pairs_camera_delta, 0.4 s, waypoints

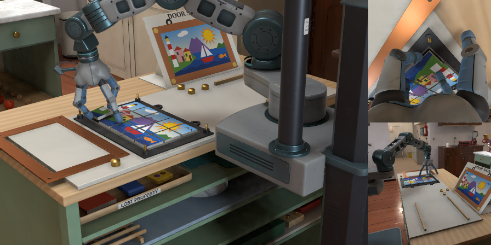R -248 -40 1790, 13 88 46, 76 -39 52, 51, tips 0 -36 157, 100 0 155, 0 34 157, -98 0 155. Base. Camera 1493, -2 -92 -38

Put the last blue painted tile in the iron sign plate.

position x=+0 y=+9 z=+5 rotation rx=+0.0 ry=-0.1 rz=+0.1 grip=-15 thumb thumb_x=+0 thumb_y=+2 thumb_z=-1 index index_x=+7 index_y=+0 index_z=-4 middle middle_x=+0 middle_y=-4 middle_z=-1 ring ring_x=-9 ring_y=+0 ring_z=-5 | base forward=+0 left=+0 turn_left=+0.0
